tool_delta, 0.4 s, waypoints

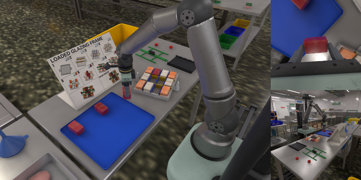R -53 631 741, 0 100 0, -11 0 99, 68. Base. Camera 749, -1 65 76, 100 1 0

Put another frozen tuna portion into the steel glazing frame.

R361565503500500553498
